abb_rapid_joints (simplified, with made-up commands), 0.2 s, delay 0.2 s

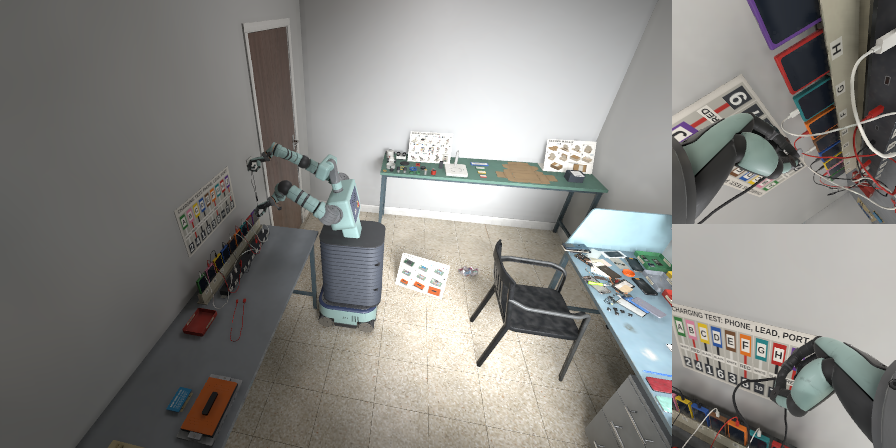R joints 133 24 -53 54 95 -85 104, 596 150 1295, 18 63 -75, 98 -6 18, 0, tips 15 32 90, 17 42 91, 5 37 54. L joints 136 28 -125 93 114 -124 101, 585 170 995, -2 95 -31, -100 -2 0, 1, tips 14 -32 104, 18 -47 105, 3 -46 105. Torso joints 155. Base. Camera -266 1883 2147, 16 -82 -55, -98 -19 -1
T_ROB_R: MoveAbsJ [133.5,23.7,-53.3,53.6,95.4,-85.3,103.6], v10, fine, tool0;
T_ROB_R: g_MoveTo 0.0;
T_ROB_R: Set_thumb [14.9,32.4,90.4];
T_ROB_R: Set_index [16.8,42.2,91.5];
T_ROB_R: Set_middle [5.4,37.2,54.3];
T_ROB_L: MoveAbsJ [136.4,28.3,-124.9,93.2,114.1,-124.2,101.0], v10, fine, tool0;
T_ROB_L: g_MoveTo 1.4;
T_ROB_L: Set_thumb [13.5,-32.3,103.8];
T_ROB_L: Set_index [17.8,-46.8,104.7];
T_ROB_L: Set_middle [2.9,-45.7,104.8];
Set_torso [155.1];
Set_base [0.0,0.0,0.0];

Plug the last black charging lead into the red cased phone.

T_ROB_R: MoveAbsJ [132.9,23.6,-53.0,53.4,95.5,-84.7,102.9], v20, fine, tool0;
T_ROB_R: g_MoveTo 0.4;
T_ROB_R: Set_thumb [15.6,36.3,88.8];
T_ROB_R: Set_index [17.0,38.6,89.8];
T_ROB_R: Set_middle [5.5,36.7,54.7];
T_ROB_L: MoveAbsJ [135.8,27.9,-124.5,91.8,113.6,-124.0,100.1], v30, fine, tool0;
T_ROB_L: g_MoveTo 0.0;
T_ROB_L: Set_thumb [15.2,-49.0,96.7];
T_ROB_L: Set_index [16.7,-35.7,99.8];
T_ROB_L: Set_middle [3.7,-40.3,102.0];
Set_base [0.0,-0.1,0.0];
